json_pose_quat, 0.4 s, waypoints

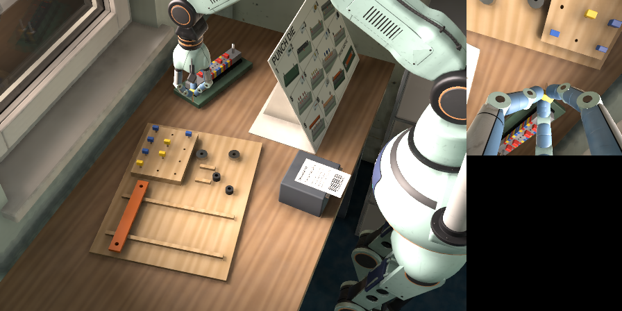R 608 -24 127, -1 1 -100, 100 -5 -1, 6, tips 0 -10 146, 11 5 146, -10 5 147. Base. Camera 85 963 1149, 25 -61 -75, -92 -40 1
{"arm": {"position": [0.608, -0.024, 0.127], "rotation": [0.006, -0.725, -0.689, 0.000], "gripper": 0.006, "thumb": [0.000, -0.010, 0.146], "index": [0.011, 0.005, 0.146], "middle": [-0.010, 0.005, 0.147]}, "base": [0.000, 0.000, 0.000]}

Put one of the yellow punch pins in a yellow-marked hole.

{"arm": {"position": [0.634, -0.124, 0.127], "rotation": [0.002, -0.786, -0.618, 0.000], "gripper": 0.000, "thumb": [0.000, -0.007, 0.144], "index": [0.003, 0.002, 0.143], "middle": [-0.003, 0.002, 0.143]}}
